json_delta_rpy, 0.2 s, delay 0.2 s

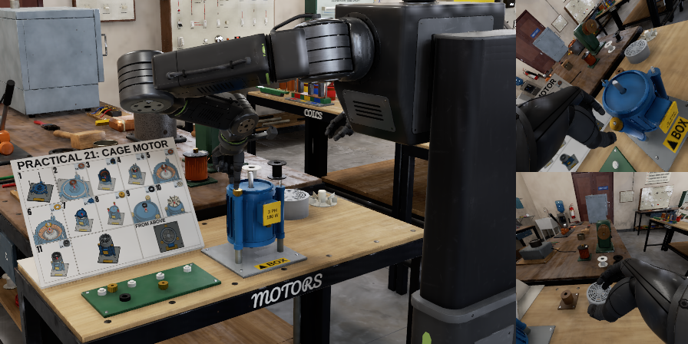R 526 -223 1022, 23 67 -71, 95 -32 0, 35, tips 13 15 104, 20 63 105, 5 63 105, -8 34 56, -18 33 50. L 459 139 970, 0 0 -100, -95 32 0, 21, tips 12 -16 105, 13 -63 106, 6 -36 62, -8 -34 55, -18 -33 50. Base. Camera -796 942 1412, 79 -55 -27, -57 -82 -1

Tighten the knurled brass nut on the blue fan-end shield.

{"left": {"position": {"x": -1.3, "y": -2.1, "z": 0.1}, "rotation": {"roll": -0.3, "pitch": 0.2, "yaw": 7.8}}}
